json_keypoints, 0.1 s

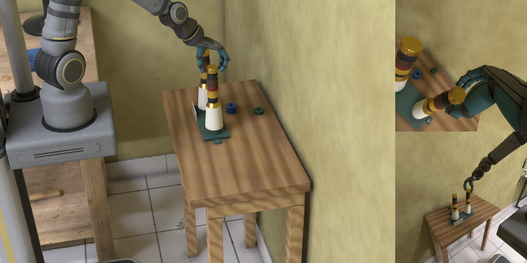R 475 114 227, -1 -1 -100, 100 7 -1, 41, tips 13 12 105, 20 66 106, 5 66 105. Base. Camera 172 -1542 1129, 13 82 -55, 98 -18 -5
{"arm": {"points": [476.4, 114.5, 347.0, 444.7, 111.8, 227.3, 505.7, 115.8, 226.7], "thumb": [12.8, 12.5, 104.6], "index": [20.2, 65.9, 105.6], "middle": [5.2, 66.4, 105.4]}, "base": [0.0, 0.0, 0.000]}

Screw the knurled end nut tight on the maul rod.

{"arm": {"points": [476.6, 112.4, 347.7, 446.1, 103.5, 228.0, 505.1, 121.3, 227.5], "index": [20.2, 66.0, 105.6], "middle": [5.2, 67.0, 105.3]}, "base": [0.1, 0.0, 0.000]}
